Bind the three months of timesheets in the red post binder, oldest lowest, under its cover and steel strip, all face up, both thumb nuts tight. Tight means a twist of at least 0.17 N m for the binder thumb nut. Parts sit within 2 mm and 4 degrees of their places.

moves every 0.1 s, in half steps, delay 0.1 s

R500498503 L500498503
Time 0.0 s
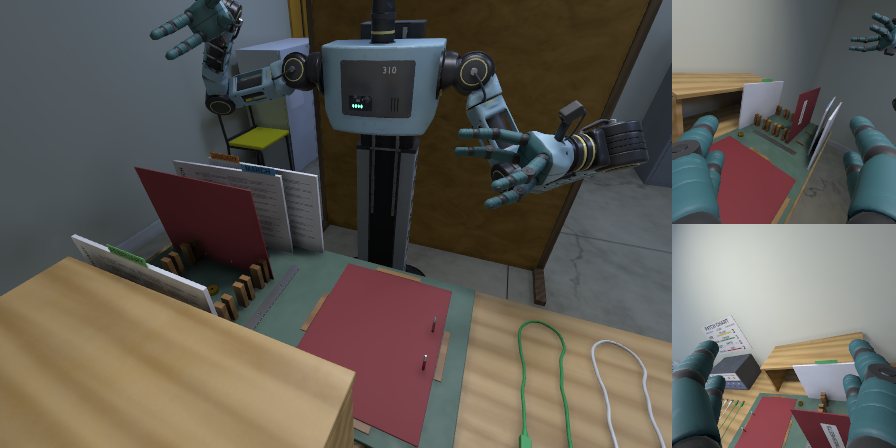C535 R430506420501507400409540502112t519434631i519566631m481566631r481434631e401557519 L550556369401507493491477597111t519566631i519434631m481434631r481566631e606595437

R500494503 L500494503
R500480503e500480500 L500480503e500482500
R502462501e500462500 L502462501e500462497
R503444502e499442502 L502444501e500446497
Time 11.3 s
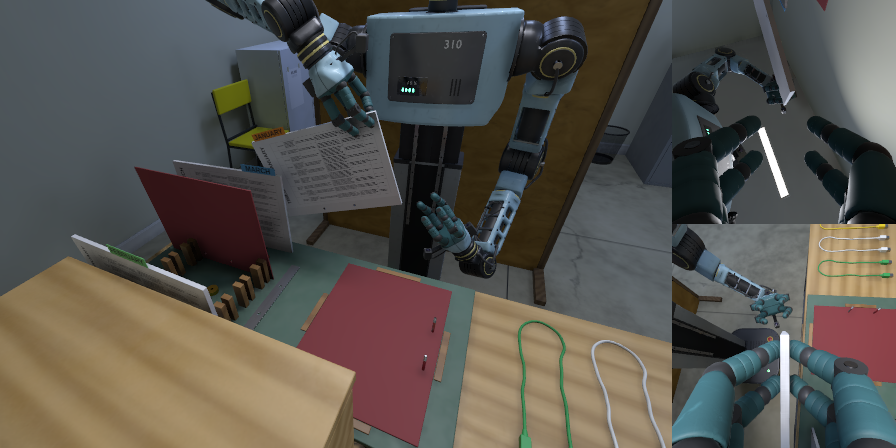C535 R508546404558581489470509405000t519493630i519509630m481509631r481492630e436491474 L542597403438421499495505400040t519528631i519472631m481472631r481528631e613592450

R584418486488470455500 L467492508
R557442486488472465500 L482496504
R533464489490480476500 L495498504
R516482494493488485500
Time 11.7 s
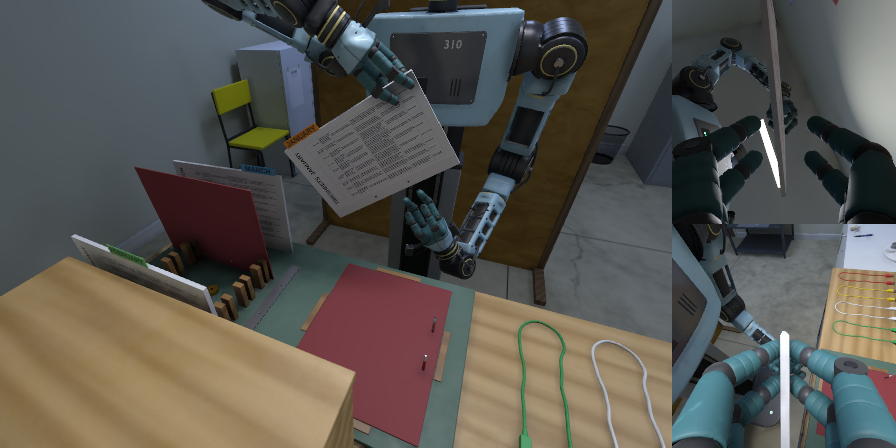C535 R523532402577563496487509401000t519493630i519509630m481509631r481492630e436492467 L535596405444417499493506400040t519528631i519472631m481472631r481528631e607593448

hold
hold
hold
hold
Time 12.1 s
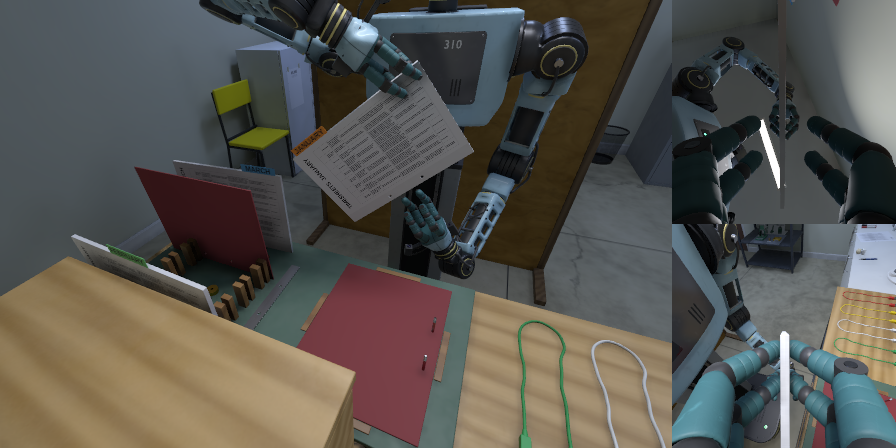C535 R524529402581558498493507400000t519493630i519509630m481509631r481492630e436494465 L535596405443417499492506400040t519528631i519472631m481472631r481528631e607593448

R502498501
hold
L502494501
R500498503500500503500 L500482500500500497500
L497468500501502496500
R503498502 L492452501500502493500
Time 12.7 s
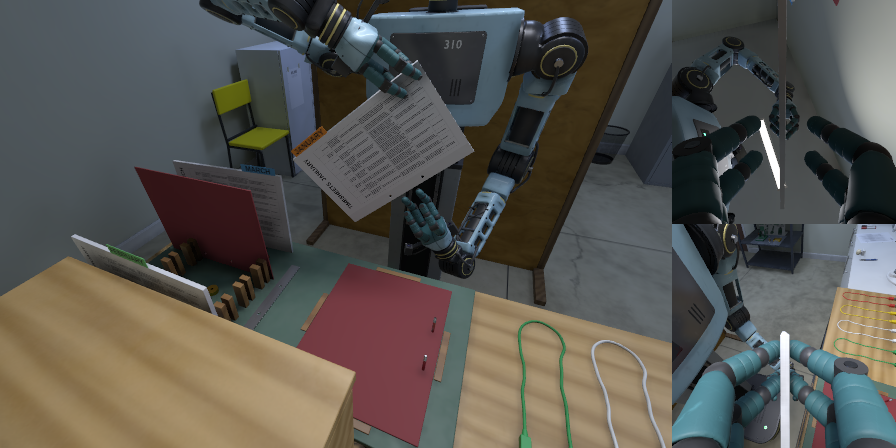C535 R524529401581558498493507400000t519493630i519509630m481509631r481492630e436494465 L535595405443418499493506400040t519528631i519472631m481472631r481528631e607593449

L484444501
L479446502501500496500
L477454501e493496520
L480466500
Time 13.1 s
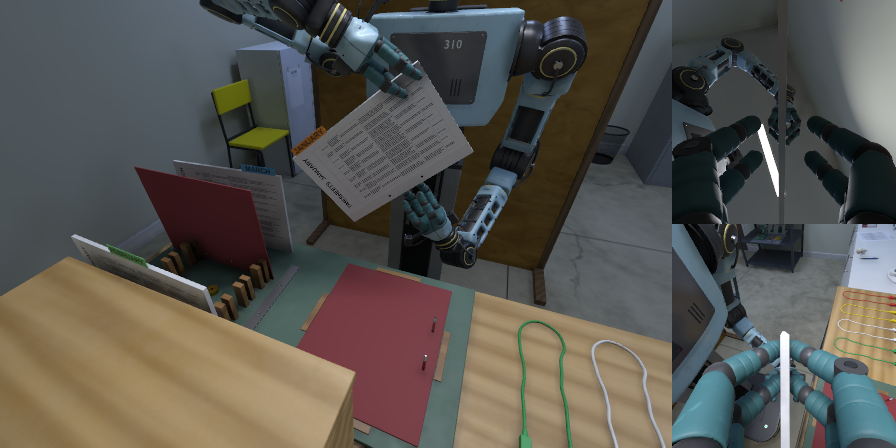C535 R525529402581558498493507400000t519493630i519509630m481509631r481492630e436494465 L532587405440420500492506401040t519528631i519472631m481472631r481528631e610592453

Rt500525484 L484476501
hold
hold
hold
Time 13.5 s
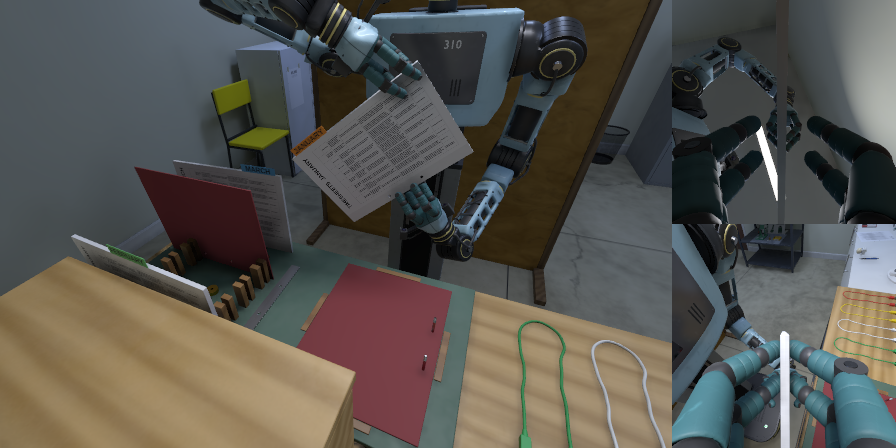C535 R524529401581558498493507400000t519493630i519509630m481509631r481492630e436494465 L529583405440420499492507401040t519528631i519472631m481472631r481528631e608591455

Lt500494500i500505500m500505500r500495500
hold
Lt500494500i500505500m500505500r500495500
Lt500494500i500505500m500505500r500495500
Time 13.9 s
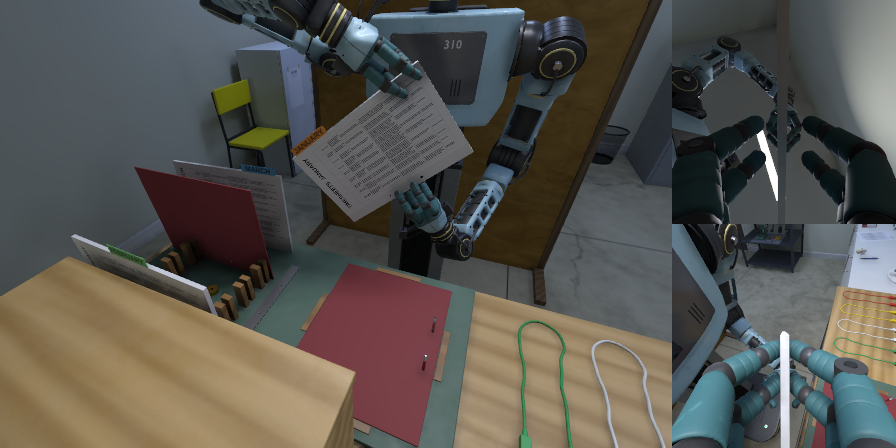C535 R524529401581558498493507400000t519493630i519509630m481509631r481492630e436494465 L529583405440420499492507401031t519523631i519475631m481475631r481524631e608591455

Lt500494500i500505500m500505500r500495500
Lt500494500i500505500m500505500r500495500
Lt500494500i500505500m500505500r500495500
Lt500494500i500505500m500505500r500495500
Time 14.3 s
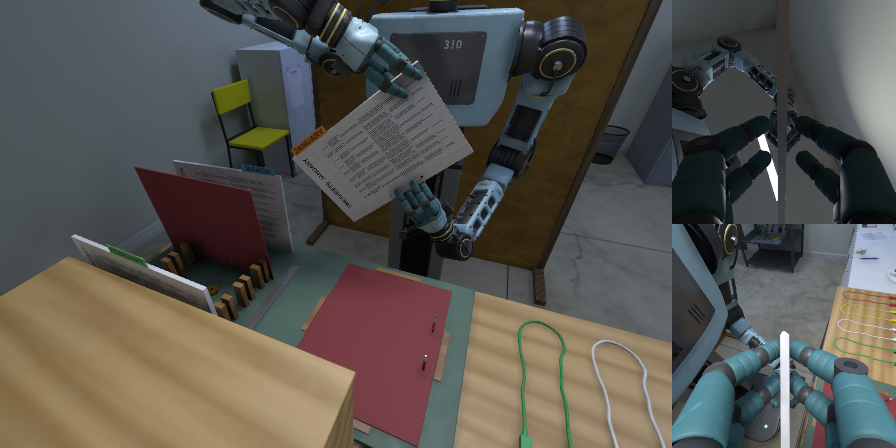C535 R524529401581558498493507400000t519493630i519509630m481509631r481492630e436494465 L529583405440420499492507401019t519516631i519481631m481481631r481519631e608591455

Lt500494500i500505500m500505500r500495500
Lt500494500i500505500m500505500r500495500
Lt500494500i500505500m500505500r500495500
Lt500495500i500505500m500505500r500495500
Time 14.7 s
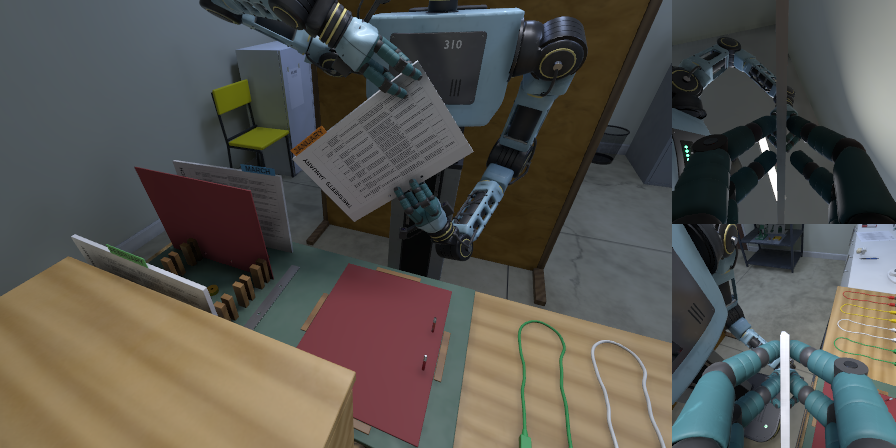C535 R524529401581558498493507400000t519493630i519509630m481509631r481492630e436494465 L529583405440420499492507401006t519509632i519486631m481486631r481513631e608591455

Lt500499500i500501500m500501500r500495500
Lt500500499r500495500
Lr500495500
Lt500486494i500518492m500518492r500485492
Lt500476487i500533480m500533480r500471480
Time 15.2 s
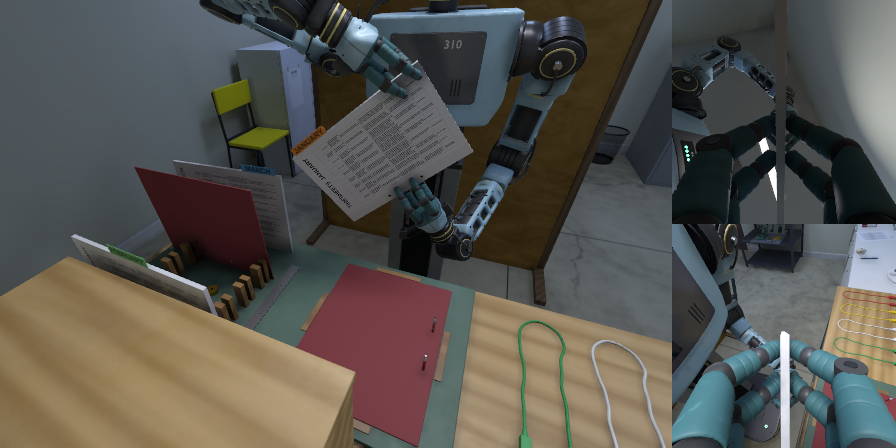C535 R524529401581558498493507400000t519493630i519509630m481509631r481492630e436494465 L529583405440420499492507401005t519508632i519487632m481487632r481508632e608591455

Lt500470480i500542468m500542468r500462468
Lr500464469
Lt500472481r500464470
R502498501500500500500t500519490i500468479m500468478r500530479
Rt500507497i500488494m500488494r500511494
Rt500499500i500501500m500501500r500499500
Rt500497500i500503500m500503500r500497500
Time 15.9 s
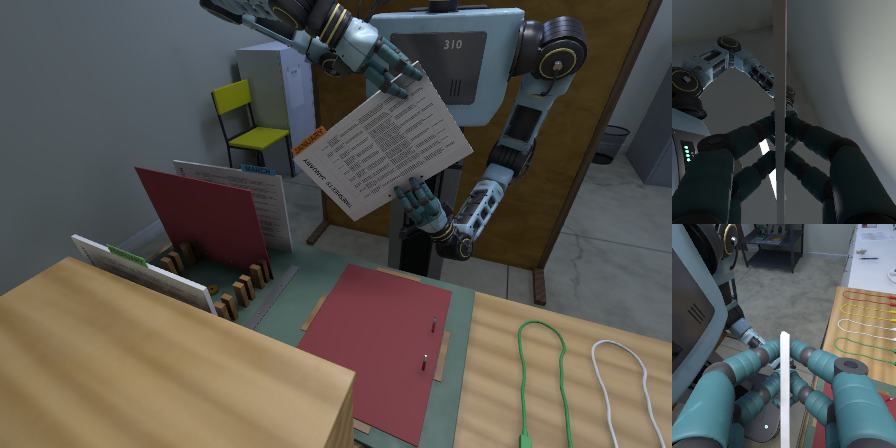C535 R524530401581558498493507401001t519492630i519509631m481509631r481492630e436494465 L529583405440420499492507401000t519505631i519489631m481489631r481505630e608591455

Rt500495500i500505500m500505500r500495500
Rt500486500i500513500m500513500r500486500
Rr500488500
Ri500508500m500508500
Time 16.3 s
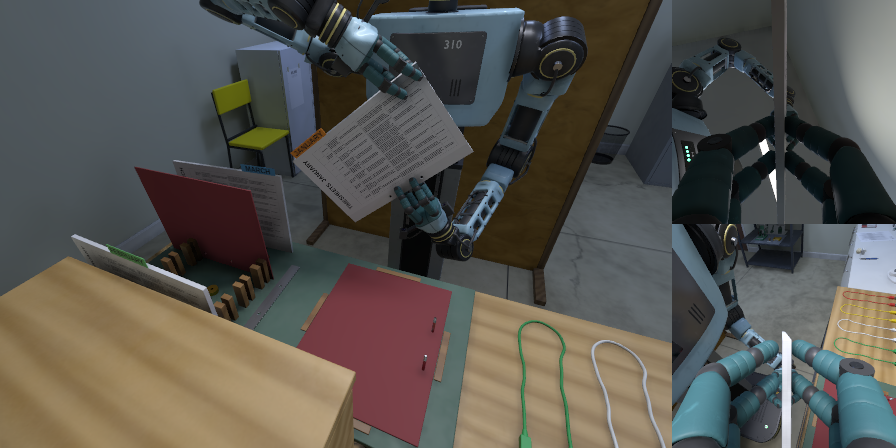C535 R524529401581558498493507401014t519485630i519515631m481515631r481486631e436494465 L529583405440420499492507401000t519505630i519489631m481489631r481506630e608591455

Rt500497500
hold
hold
R498496503
R490490503
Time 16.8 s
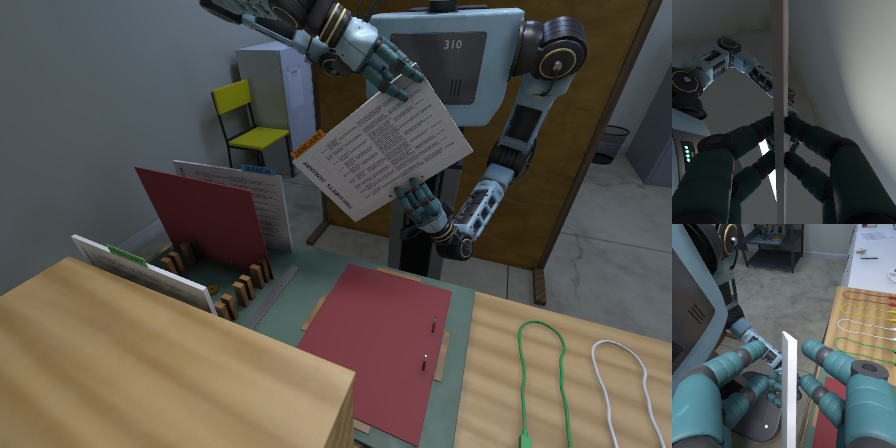C535 R524529401581558498493507401030t519477630i519523631m481523631r481477631e436494465 L529583405440420499492507401000t519505630i519489631m481489631r481505630e609591455

R470476503 L503496502499500502500t500473482
R450464504 L503496502497500500500
R427458506502506501500 L508494499488500499500
R407462512503514500500 L512490497478502496500
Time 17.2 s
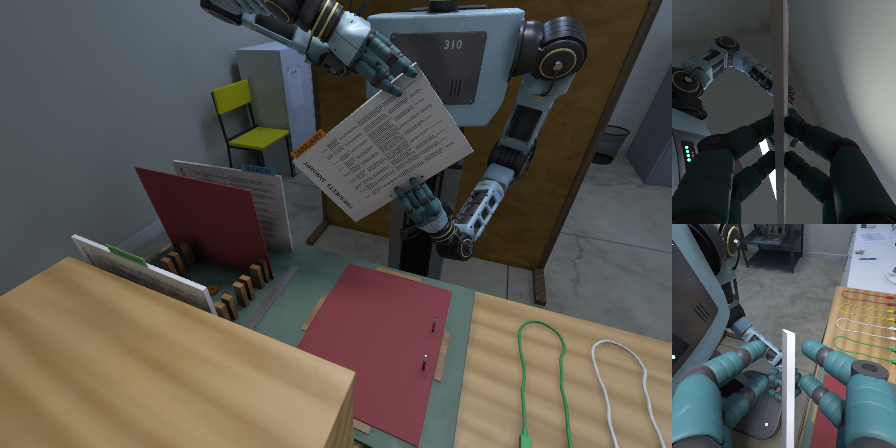C535 R520526402581558498493507401030t519477630i519523631m481523631r481477631e435495468 L529583405439420500492506401000t519505630i519489631m481489631r481506630e609591455

R392482521507530497500 L521484491461504492500
R384506528512544494500 L528480485446506486500
R385528533513554492500 L531478481436506483500
R392542534511558488500 L530480472431506483500
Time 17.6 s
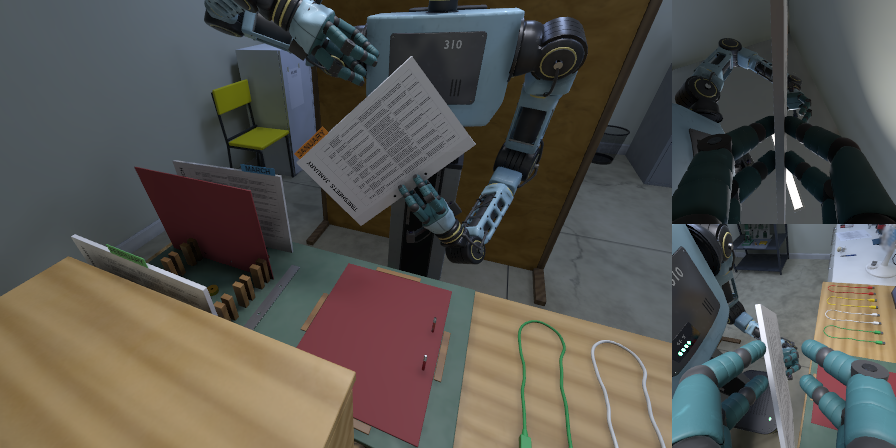C535 R503523404581557488479510403030t519477630i519523631m481523631r481477631e431503480 L532581404436425515490489401000t519505630i519489631m481489631r481506630e612592449

R405552530506554485500 L527486463429506486500
R419556523502548484500t500493500i500507500m500507500r500493500 L522494449428506488500
R435556515496540482500t500481500i500518500m500519500r500481500e535640574 L516504430427504489500
R449556510490532483500t500471500i500529500m500530500r500471500e545618561 L508514413426500494500
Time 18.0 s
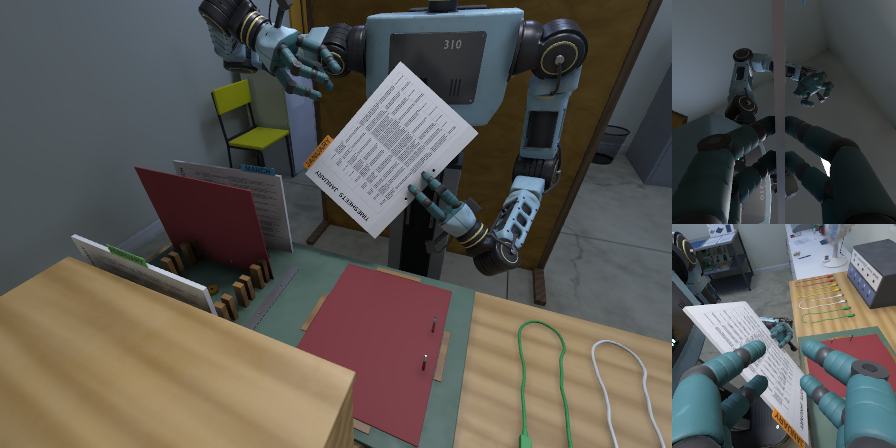C535 R487530408579551466452516414033t519475631i519524631m481524631r481476631e430529497 L535579399431443544484453413000t519505630i519489631m481489631r481506630e618593435

R463556503484524484500t500465500i500536500m500537500r500464500e548596554 L501522392426496496500
R475556497480518486500t500476500i500528499 L494528378427492499500
R491556489477512488500t500486500r500483499 L490532363428484500500
R502556480475506490500i500507499 L487534353429478503500
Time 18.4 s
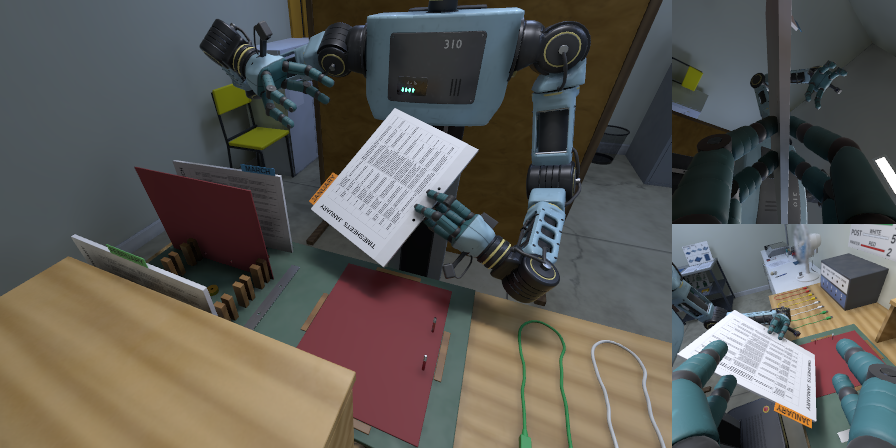C535 R479539409577540450441515421104t519438631i519559632m481560632r481441632e438547506 L536584383429468562483422440000t519506631i519490630m481490630r481506631e614589414

R517556470472500495500 L485536349430472502500r500462468
R525554461471496499500 L483538348433466501500
R537554452470492503500 L484542351435464498500i500539470m500538471r500462467
R544554445471488509500 L485548359436464493500
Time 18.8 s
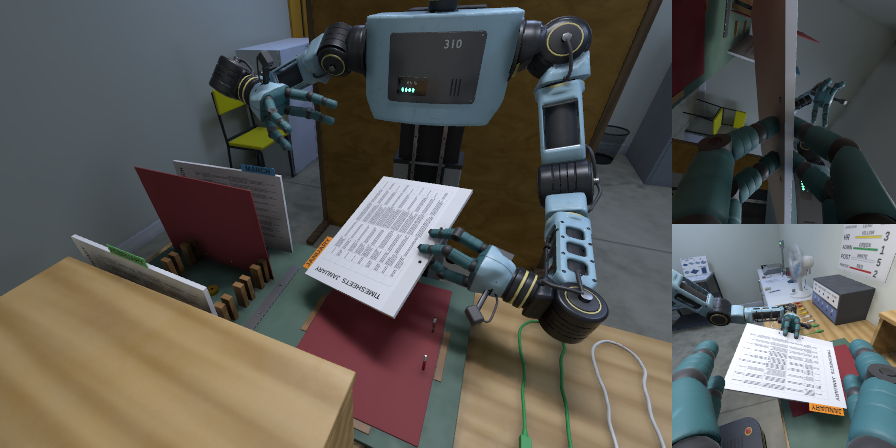C535 R480548404578528444440506420112t518434632i519566631m481566631r481434631e442553508 L533590359421491560490404472000t519506631i519490630m481491630r481507631e607579394

R553554437474486516500e472506436 L488552383443470484500
R559552431478486524500e476520417 L491558413450476474500
R565548423481488530500e482526398 L496558448461486465500
R572546416486488537500e486528382 L499554474469492461500
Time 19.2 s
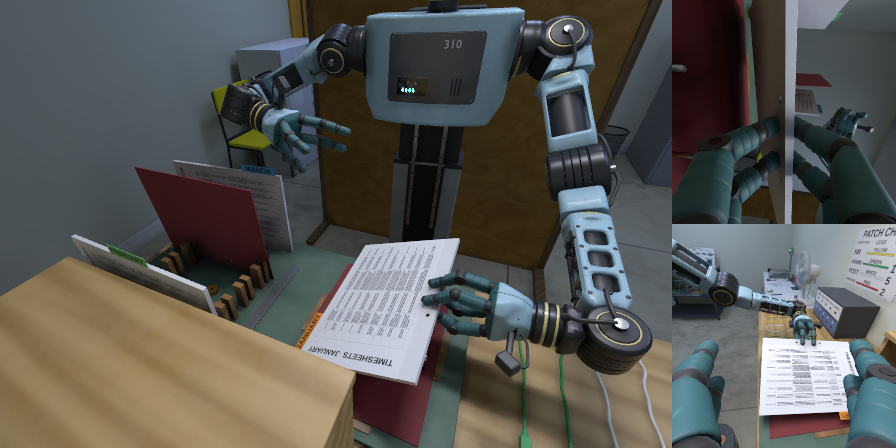C535 R488557393580525446447490416112t519434632i519566631m481566631r481434631e438555499 L530599338412514546485401503000t519506631i519490630m481491630r481507631e601568383

R579546407489488546500e497530360 L500546493476496458500
R585546396495490555500e509530339 L501536498480498459500
R590546385501494564500e522514319 L499528502482498460500
R591544376506498571500 L499522502484498464500t500474483m500540469r500464469
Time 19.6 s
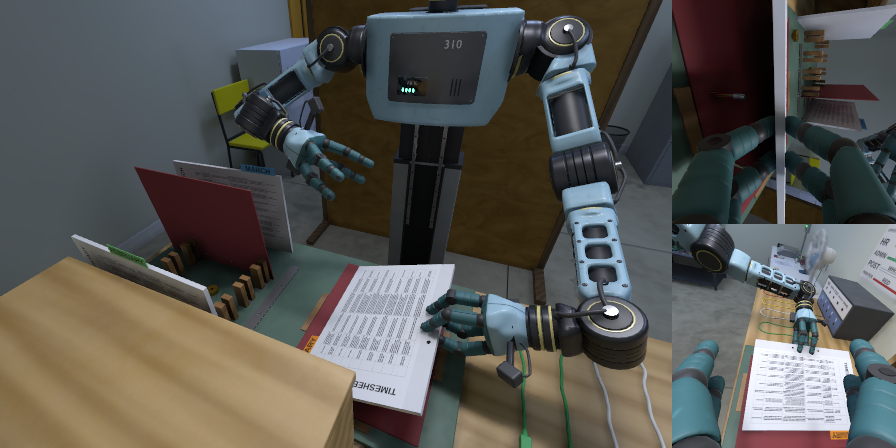C535 R500565379577539450457474413112t519434632i519566631m481566631r481434631e437561478 L529608335417540539464408517000t519505630i519489631m481489631r481505630e603568383

R593542370510504576500 L500516503487498471500
R592538369513508581500 L500510503491500479500i500542468m500541468r500466472
R589534372516514580500
R581530381516516578500 Lt500476486i500543467m500542467r500467474
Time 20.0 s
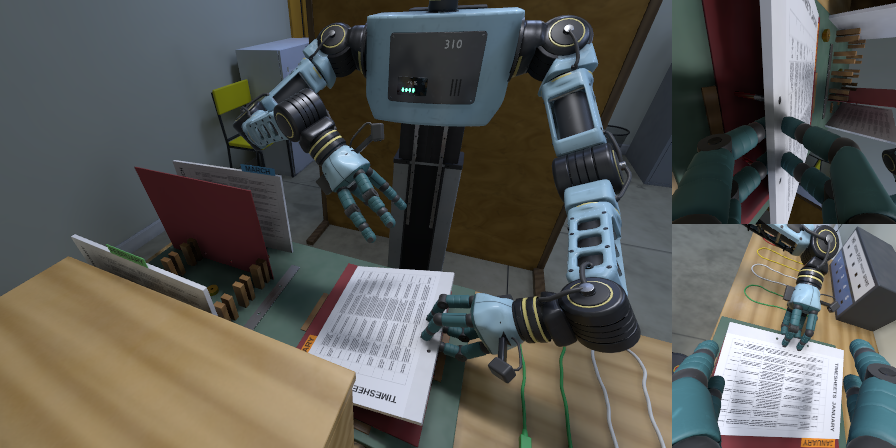C535 R514574358557568454471465411112t519434632i519566631m481566631r481434631e446560446 L529612335425557535449418524000t519504629i519488632m481488632r481503628e606569383

R563522405512516565500
R544512431508514547500
R525504461503510530500 Lt500477486i500543466m500543466
hold
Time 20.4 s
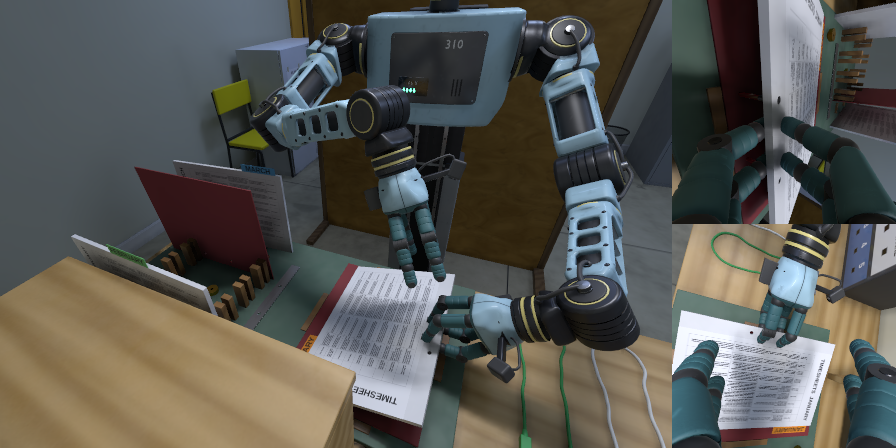C535 R525580341526587459479464409112t519434632i519566631m481566631r481434631e464551422 L529612334426558534447419525000t519503629i519487632m481488632r481503628e606568383

hold
L499498504
Li500543465m500543465r500468475
hold
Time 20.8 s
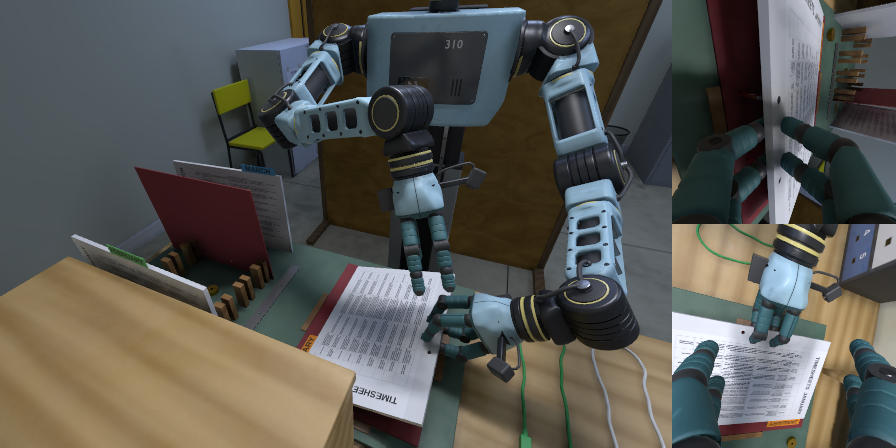C535 R526580338519589459479463410112t519434632i519566631m481566631r481434631e468548419 L529612335426558534447419525000t519503629i519487632m481488632r481503628e606568383

hold
hold
R498498503 L498498506
hold
Lt500478487i500543464r500469476
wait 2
L499498504500502497500
L498498506500506497500
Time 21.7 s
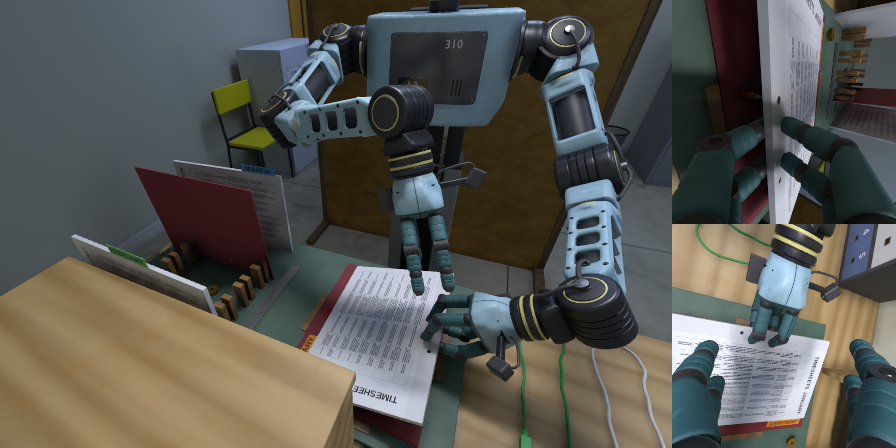C535 R526580338519589459478463410112t519434632i519566631m481566631r481434631e467548419 L529612335426558534447419525000t519503629i519487632m481488632r481503628e606569383

L497500508500508497500
Lt500478488i500544463m500543464r500469477
L498502506500500497500
L499502504498492499500
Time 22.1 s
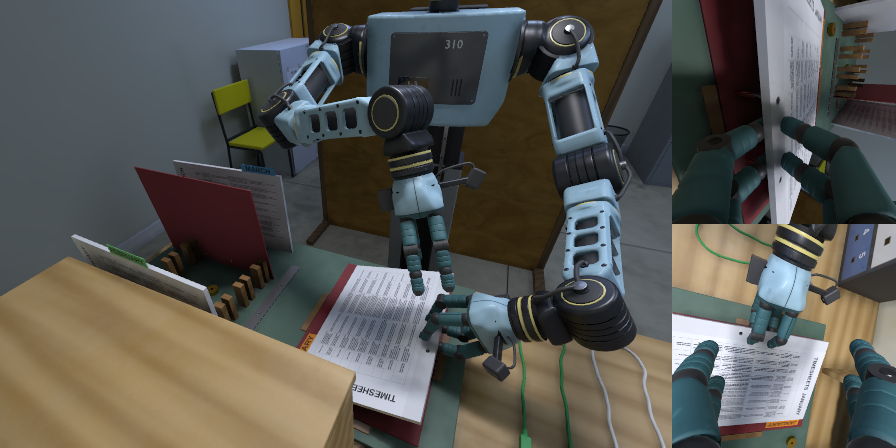C535 R526580338519589459478463410112t519434632i519566631m481566631r481434631e467548419 L529612335427558536448419526000t519503629i519487632m481488632r481504629e605568383

L498504506
L495506507501498498500
L492506504501500498500
L490506503i500544462m500544463r500469478
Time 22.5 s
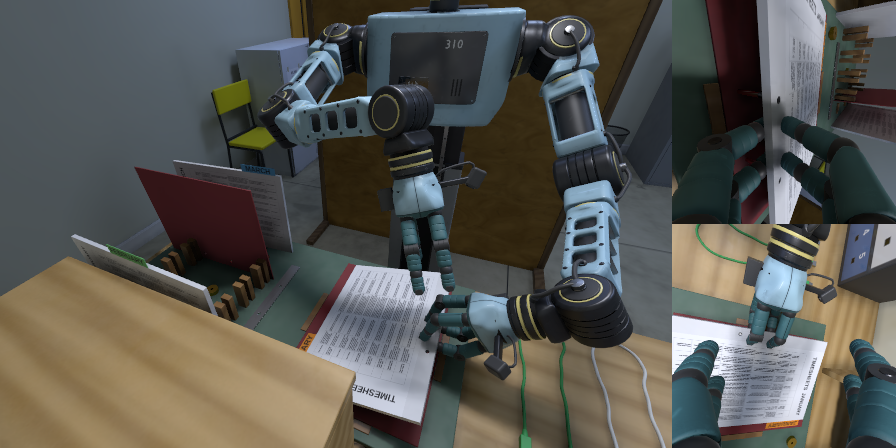C535 R526580339519589459478463410112t519434632i519566631m481566631r481434631e467548419 L529613336426558534447419525000t519504630i519487632m481488632r481504628e606570384

L496506499500502497500
L504502498500504497500
L510502500500502497500
L510500503500498497500
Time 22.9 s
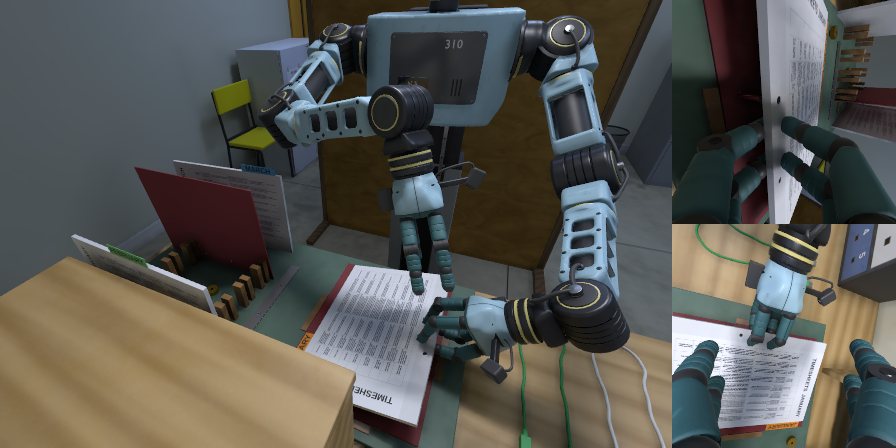C535 R525580339519589459478463410112t519434632i519566631m481566631r481434631e467548419 L528614335426558535448418525000t519504630i519487632m481488632r481504629e604569383

L507500507500500497500
L501500508500502497500t500479488m500544462r500470479
L496500509500500497500
L491500506500496497500
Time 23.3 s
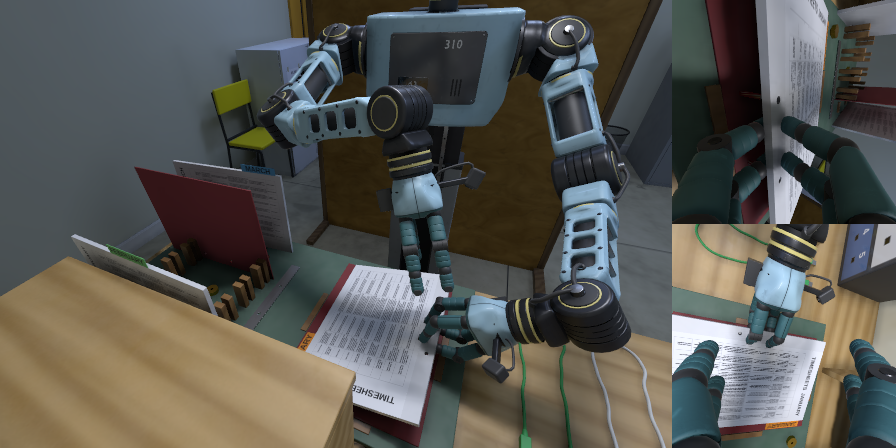C535 R525580338519589459478463410112t519434632i519566631m481566631r481434631e467548419 L529614336426558535448418525000t519504630i519487632m481488632r481504629e605569384

L494500501500498497500
L498500499
L501502498500502497500t499479489i500544461r500471480
L503504502
